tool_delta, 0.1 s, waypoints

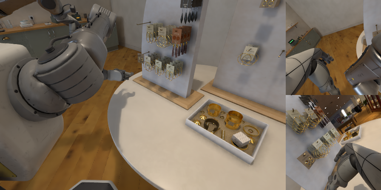R -113 409 836, 56 28 78, 81 0 -58, 30, tips 14 19 122, 16 83 123, 6 47 80, -11 44 71. L -357 192 778, 0 100 0, -4 0 -100, 104, tips 9 10 133, 25 -112 135, 6 -113 135, -11 -113 131. Camera 584, -2 59 81, 100 4 0

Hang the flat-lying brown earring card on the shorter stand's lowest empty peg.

done
